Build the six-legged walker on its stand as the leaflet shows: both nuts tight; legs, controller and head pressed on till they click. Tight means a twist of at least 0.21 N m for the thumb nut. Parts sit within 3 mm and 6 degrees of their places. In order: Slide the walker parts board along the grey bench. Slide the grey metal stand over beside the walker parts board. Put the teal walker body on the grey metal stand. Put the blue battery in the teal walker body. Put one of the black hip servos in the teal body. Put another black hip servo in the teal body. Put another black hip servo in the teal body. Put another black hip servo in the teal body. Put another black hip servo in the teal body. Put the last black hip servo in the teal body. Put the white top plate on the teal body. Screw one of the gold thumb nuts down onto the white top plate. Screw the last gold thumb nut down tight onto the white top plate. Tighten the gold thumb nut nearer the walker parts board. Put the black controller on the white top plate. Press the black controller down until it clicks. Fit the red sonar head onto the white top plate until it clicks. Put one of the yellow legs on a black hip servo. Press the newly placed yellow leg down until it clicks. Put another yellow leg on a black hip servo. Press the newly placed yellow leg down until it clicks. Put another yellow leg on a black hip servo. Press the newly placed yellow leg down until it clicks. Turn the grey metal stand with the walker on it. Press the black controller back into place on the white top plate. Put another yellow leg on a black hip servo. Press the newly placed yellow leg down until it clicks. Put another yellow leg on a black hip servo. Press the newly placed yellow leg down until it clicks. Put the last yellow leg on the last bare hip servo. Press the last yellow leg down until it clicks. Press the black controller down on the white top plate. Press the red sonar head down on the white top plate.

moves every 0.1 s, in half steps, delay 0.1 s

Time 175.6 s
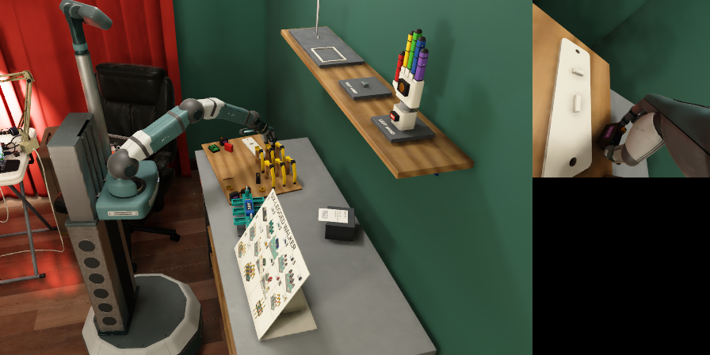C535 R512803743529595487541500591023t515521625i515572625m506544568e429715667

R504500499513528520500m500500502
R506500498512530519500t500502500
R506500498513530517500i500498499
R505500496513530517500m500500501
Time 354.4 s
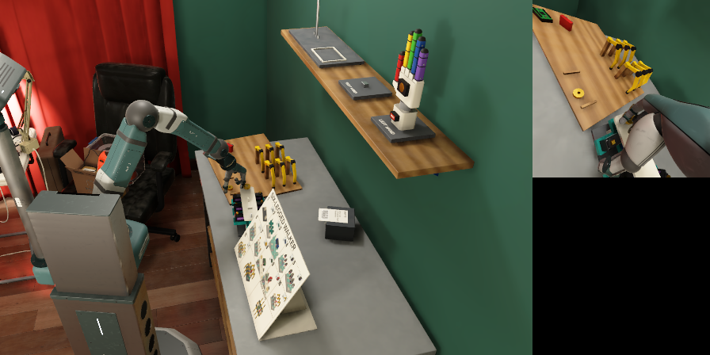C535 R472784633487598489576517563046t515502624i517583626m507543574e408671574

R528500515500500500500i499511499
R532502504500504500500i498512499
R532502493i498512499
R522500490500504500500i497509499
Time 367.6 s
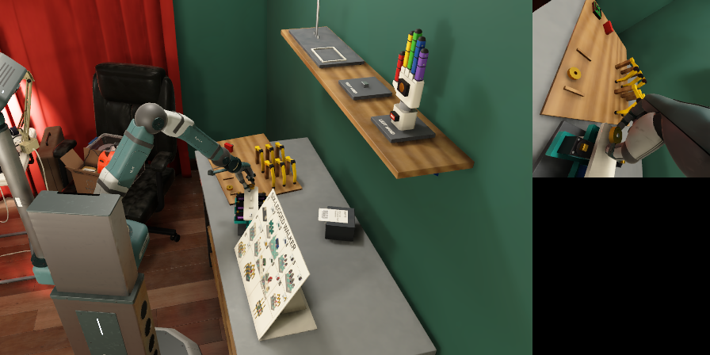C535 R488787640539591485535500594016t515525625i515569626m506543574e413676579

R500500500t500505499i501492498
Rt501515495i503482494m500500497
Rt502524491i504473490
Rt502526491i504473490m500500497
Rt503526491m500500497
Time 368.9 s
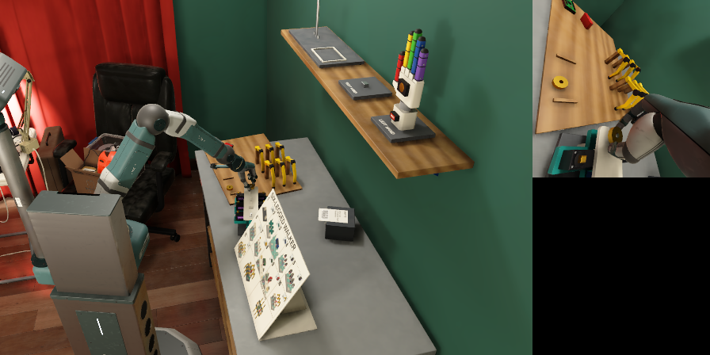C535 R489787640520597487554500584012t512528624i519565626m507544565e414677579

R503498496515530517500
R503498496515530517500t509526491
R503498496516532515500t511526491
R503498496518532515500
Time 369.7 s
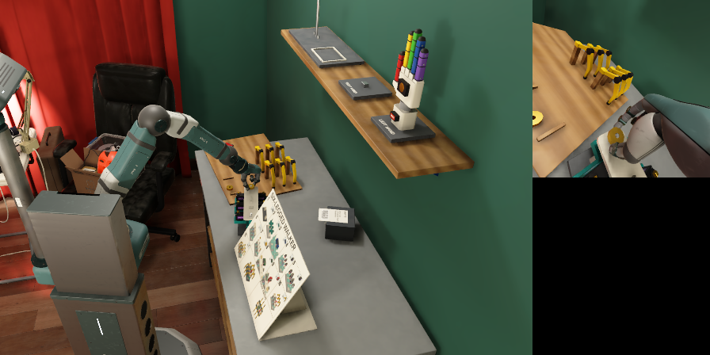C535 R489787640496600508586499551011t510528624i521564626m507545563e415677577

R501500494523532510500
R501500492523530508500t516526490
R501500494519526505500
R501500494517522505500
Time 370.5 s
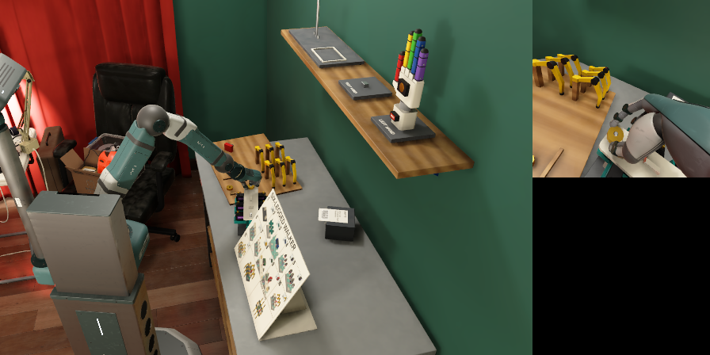C535 R488787639493593536598500518007t513531623i533560625m507545563e415676576

R505508495t496518493
Rt494507497i500487494
R502510478t496506498i501488495
Rt495499500i500495497m500500502
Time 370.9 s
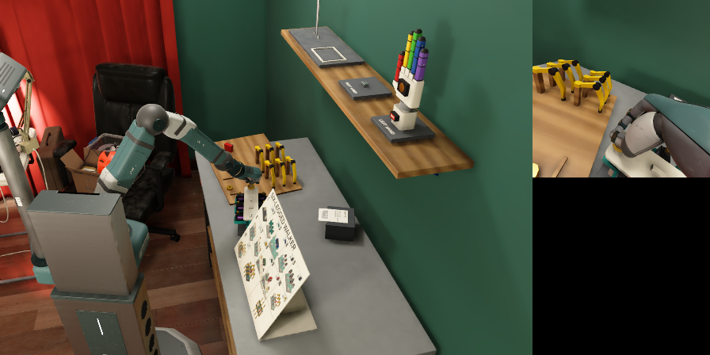C535 R489785642494592538599499517000t522545619i519553622m507545563e414676576

Rt493486504i498508502m500498507
Rt492477505i497519503m500499507
R501510482498500502500t491475505i497522504m500500506
R501512484t492478503i496523503m499500506
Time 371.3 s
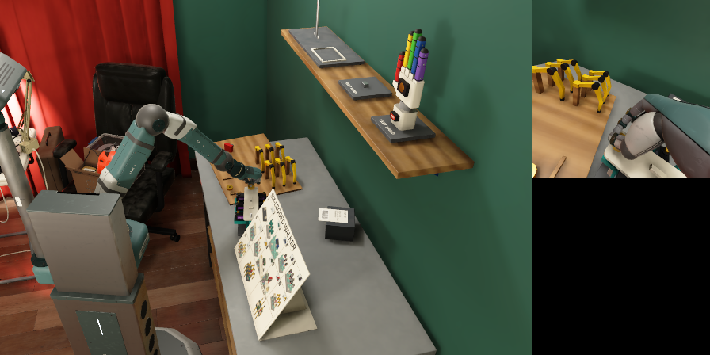C535 R489785641495592538599499517000t520536622i519556623m507543569e414675576

R501508496t494485500i496513500
R498502502t499498500i498501500
R498496502t502503500i500496500
R500482500t502505500
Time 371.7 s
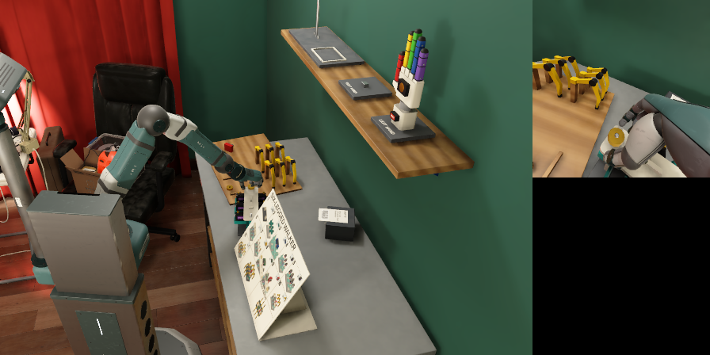C535 R489787639494593537599500516032t513514624i514579625m506543574e415676575

R500464500498498500500t501501500i500499500
R495456503496494497500
R492462509495490495500
R487482516489482492500
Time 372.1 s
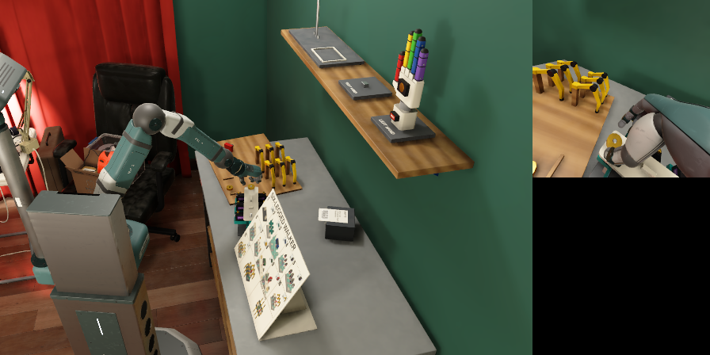C535 R488781639494593536598499519026t515518624i515576626m506543574e412673574

R482504521486474487500
R480514523484470485500
R477516524484470485500
R477514526484470487500
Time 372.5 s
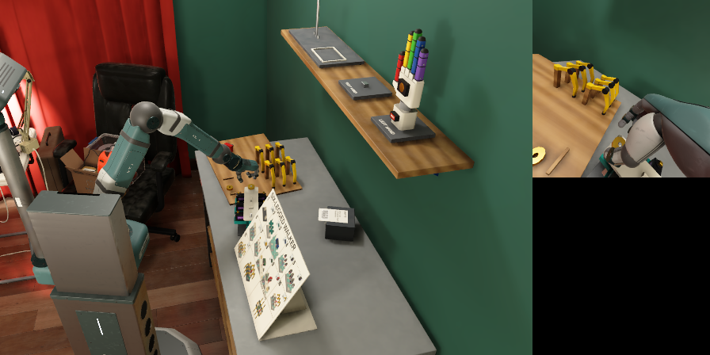C535 R485780643497596526593494536027t515518624i515576626m506543574e410673575

R477514526484470487500
R475514526484470485500
R475516524486470485500
R475516524486470485500
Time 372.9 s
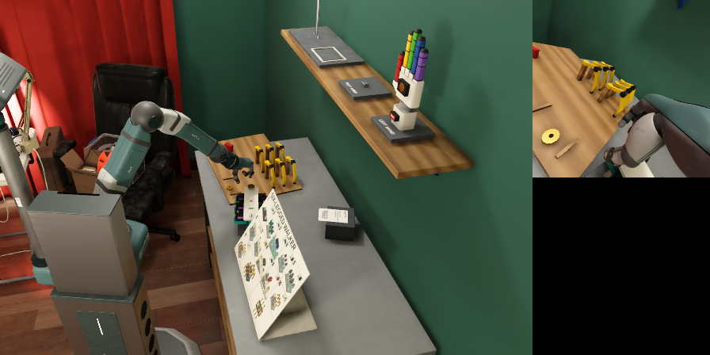C535 R481783648502599514582490557027t515518624i515576626m506543574e410674578

R475516526485470483500
R475514526485470483500
R473514526486470485500
R475516524487470483500
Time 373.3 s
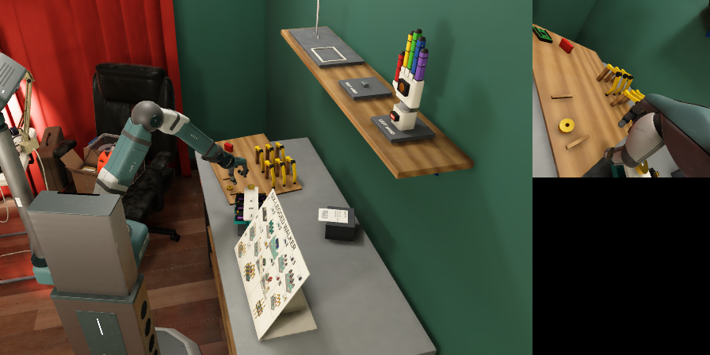C535 R476786652512599505565488575027t515518624i515576626m506543574e409675581

R475516524487470483500
R475516524487470483500
R473516524487470483500
R473516524487470483500
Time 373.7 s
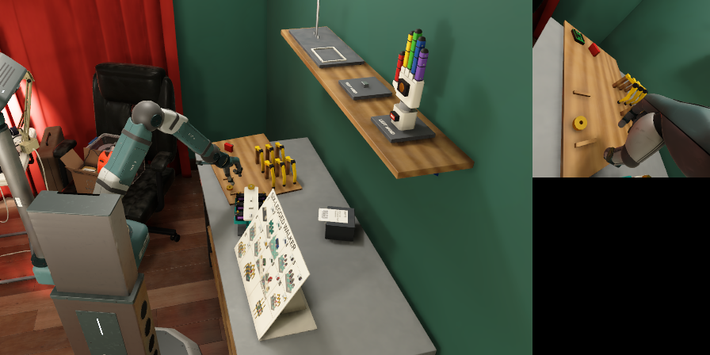C535 R471790657524597499546490588027t515518624i515576626m506543574e408677585

R473516524487470483500
R476516522487470483500
R476514522489472484500
R478514520491474484500
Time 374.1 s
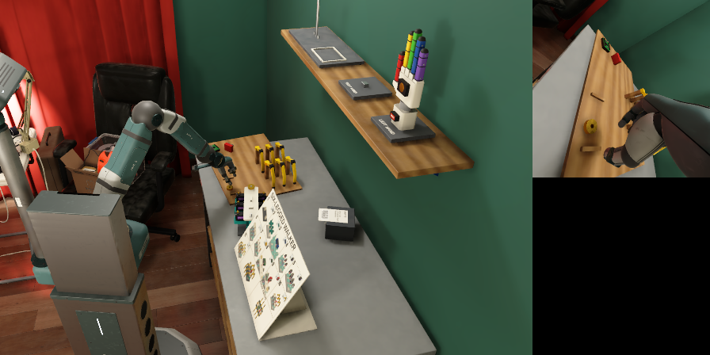C535 R467793662537593496524495597027t515518624i515576626m506543574e407679589

R481516517492478486500
R488524512495486491500
R493528505497494495500
R498520502
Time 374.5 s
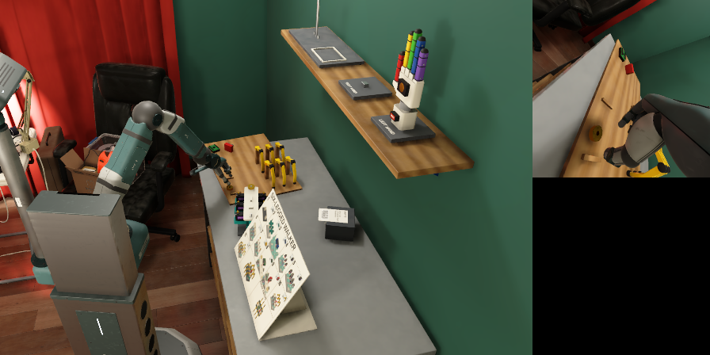C535 R463797665547588497508499600027t515518624i515576626m506543574e407681592

R498506502500500500500
hold
hold
hold
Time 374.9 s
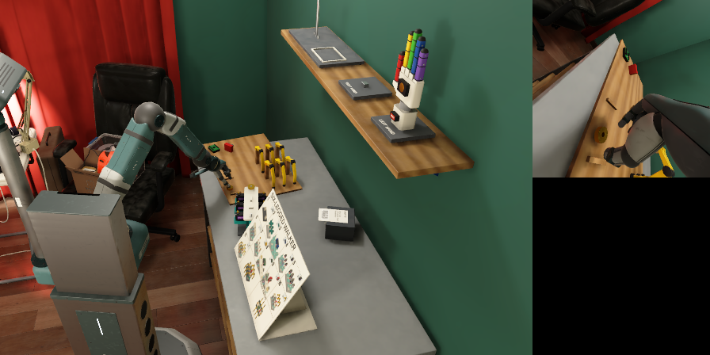C535 R463799665547588497507500600027t515518624i515576626m506543574e408682593

hold
R502512500
R502524502
R502530502
R500530502
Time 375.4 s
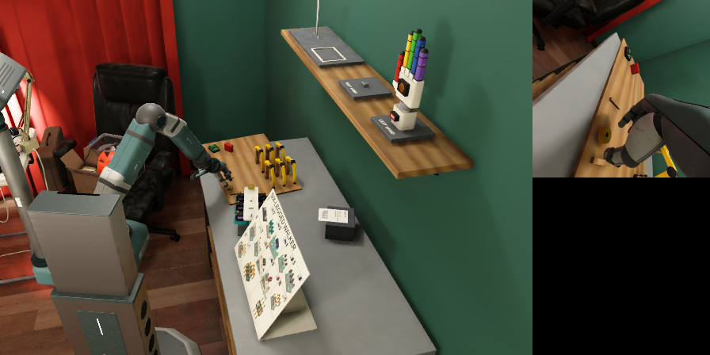C535 R463802666547588497507500600027t515518624i515576626m506543574e409684595

R500526500
R500522500
R500512500
hold
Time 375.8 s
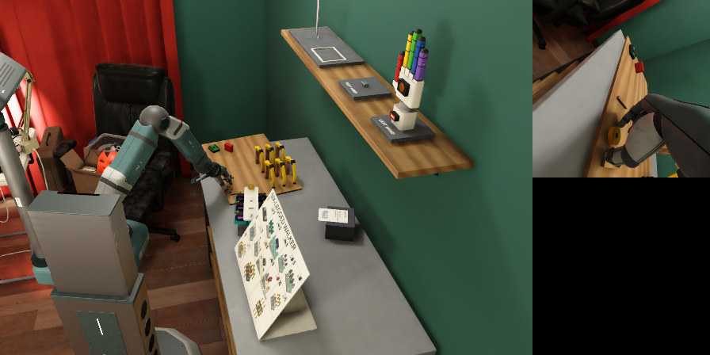C535 R463808666547588497507500600027t515518624i515576626m506543574e410687597

hold
Rt500505500i500494500
hold
Ri500494500
Rt500504500i500494500
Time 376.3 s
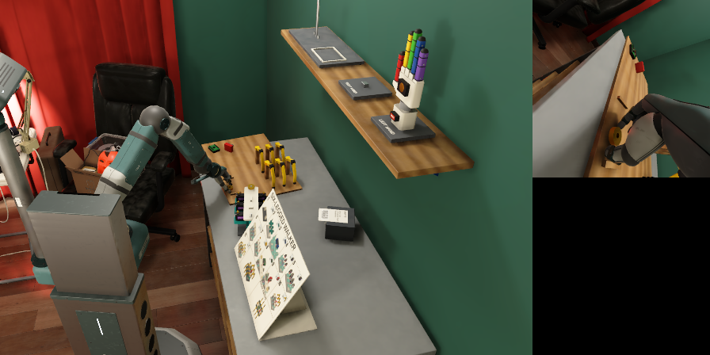C535 R463808666547588497507500600021t515522624i515571626m506543574e411687597

Rt500504500i500494500
Rt500504500i500493500
Rt500505500i500498500
Rt500504499i500494498
Rt501510498i502489497m500500497
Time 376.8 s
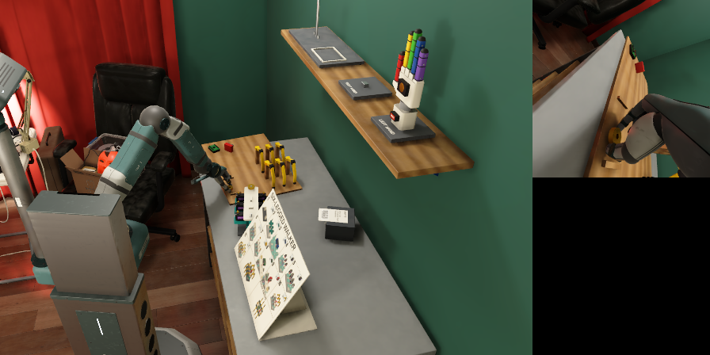C535 R463808666547588497507500600015t515525625i515566626m506543574e411687597

Rt502515496i503483495
Rt502516496m501500497
Rt502517495i502483495m501500497
Rm500500497
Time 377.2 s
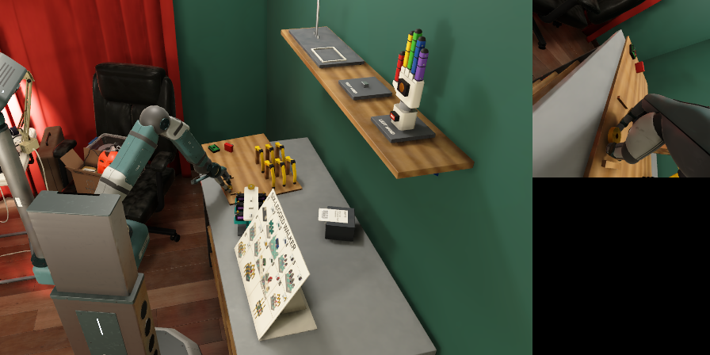C535 R463808666547588497507500600013t515526624i516564626m506543572e411687597

Rm500500497
Rt501516496m500500497
R500496500
R500488500m500500497
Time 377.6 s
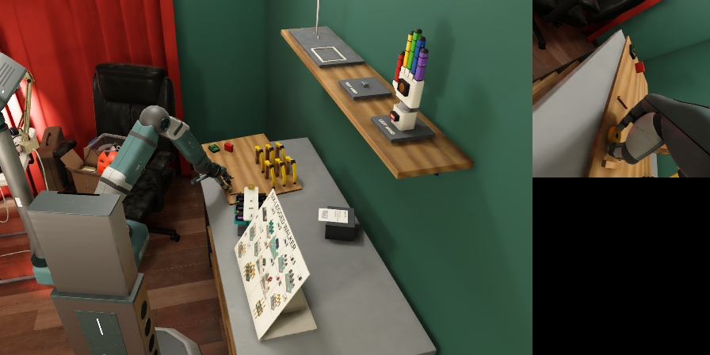C535 R463808666547588497507500600013t515526624i515565626m507543568e411687597

R500472500
R500458500m500500497
R500442500
R500426500
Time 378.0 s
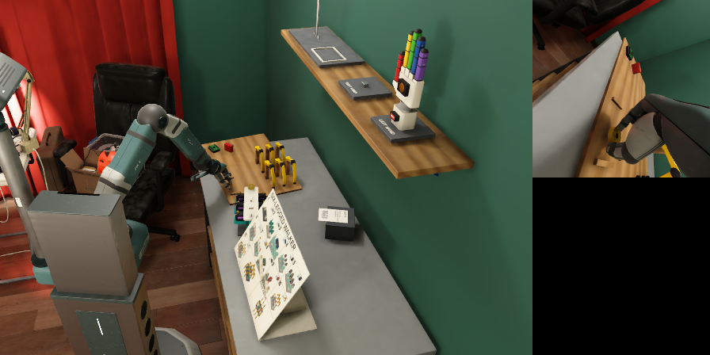C535 R463802666547588497507500600013t515526624i515564626m507543565e409684595

R500416498m500501499
R501410494
R511420473500504500500
R522440443500510500500
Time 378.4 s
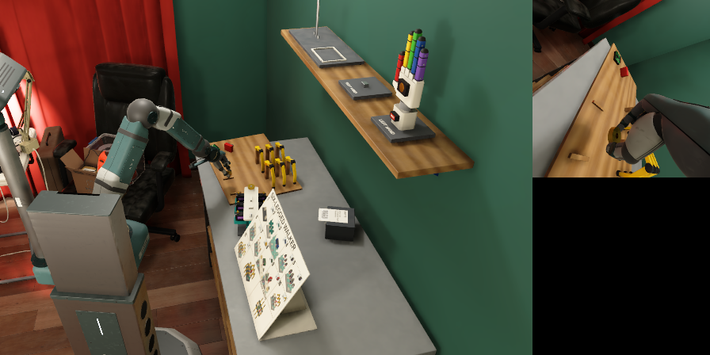C535 R463785665547588497507500600013t515526624i515564626m507544563e403675587

R533464418500516500500
R539484407500518500500
R540496401498518500500
R540500401498520500500
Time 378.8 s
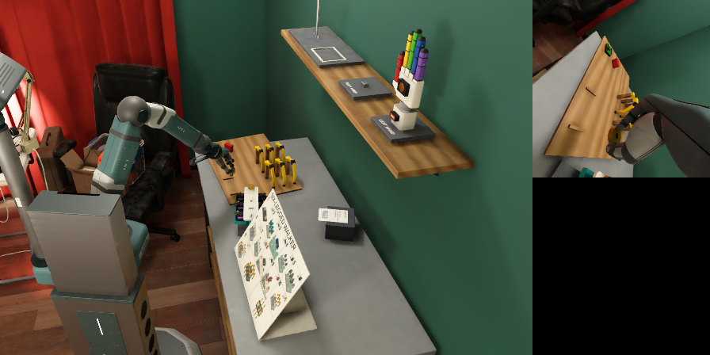C535 R469776650547588493517499599013t515526624i515564626m507544563e400669576

R542500400500522500500
R543502398500522500500
R543500398498522500500
R542500400498522500500
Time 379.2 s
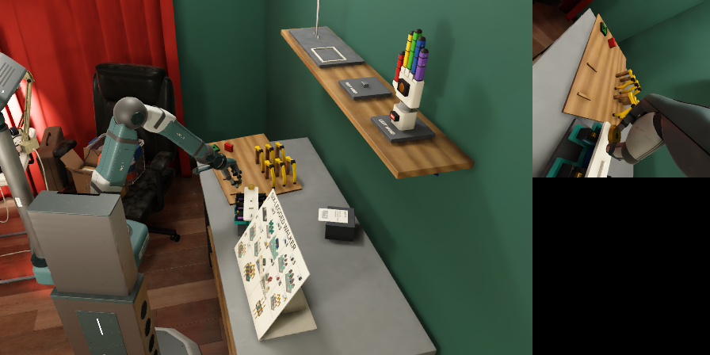C535 R477776629545588486531499595013t515526624i515564626m507544563e400666568

R542500400498522500500
R540500399498522500500
R539500405498522500500
R535500415500520500500
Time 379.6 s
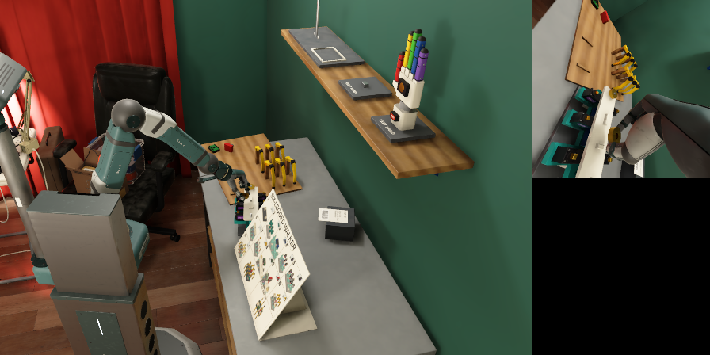C535 R485776609542588479546500589013t515526624i515564626m507544563e401664562

R527508438500514500500
R514522466498508500500
R507524485
hold
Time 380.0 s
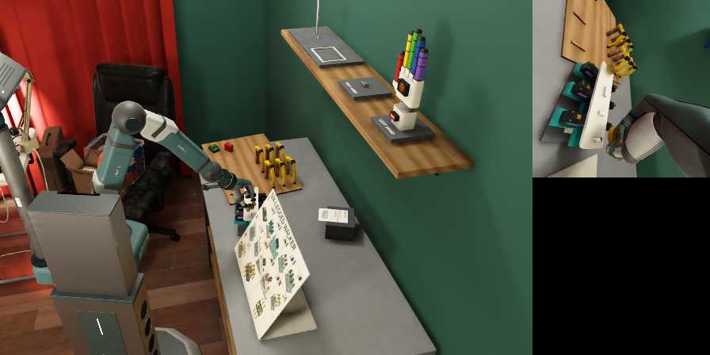C535 R490779596539588475555500583013t515526624i515564626m507544563e403665559

hold
hold
R500500500
hold
hold
